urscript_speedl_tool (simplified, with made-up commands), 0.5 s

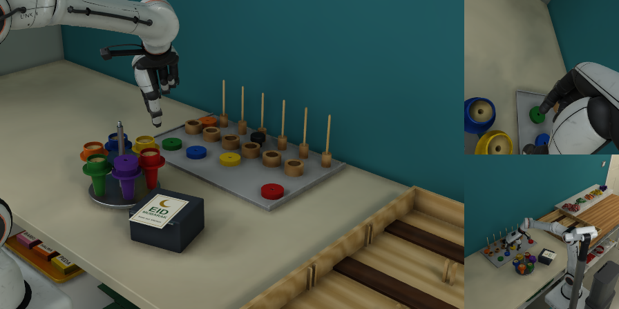R -187 616 1484, 9 100 3, -27 -1 96, 37, tips 21 26 176, 21 107 178, 9 62 106, -14 57 94, -30 55 85. Base. Camera 779, 0 44 90, 100 0 0

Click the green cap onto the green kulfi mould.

speedl(in_tool([-0.078, 0.171, 0.121, 0.06, 0.04, 0.39]), a=5)
rq_move(186)
set_thumb([0.000, 0.000, 0.000])
set_index([0.000, 0.000, 0.000])
set_middle([0.000, 0.000, 0.000])
set_ring([0.000, 0.000, 0.000])
set_little([0.000, 0.000, 0.000])
set_base([0.000, 0.000, 0.000])
